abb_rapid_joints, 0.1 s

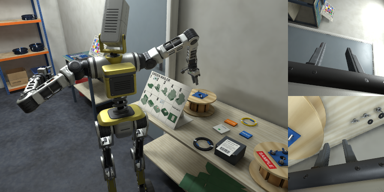R joints 22 122 -75 99 100 -37 76, 163 -669 960, -1 -28 -96, 100 0 -1, 32. L joints -52 57 47 120 -26 20 4, 419 394 1129, 91 -41 0, 0 0 100, 50. Torso joints 479. Base. Camera -1119 223 1620, 84 -29 -46, -34 -94 -2
T_ROB_R: MoveAbsJ [22.4,121.6,-75.1,98.9,99.7,-36.9,75.7], vmax, fine, tool0;
T_ROB_R: g_MoveTo 31.7;
T_ROB_L: MoveAbsJ [-52.2,56.9,47.1,119.8,-26.0,20.0,4.5], vmax, fine, tool0;
T_ROB_L: g_MoveTo 49.9;
Set_torso [478.9];
Set_base [0.0,0.0,0.0];

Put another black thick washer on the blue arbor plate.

T_ROB_R: MoveAbsJ [24.1,115.6,-70.7,91.3,101.8,-41.4,64.2], vmax, fine, tool0;
T_ROB_R: g_MoveTo 31.1;
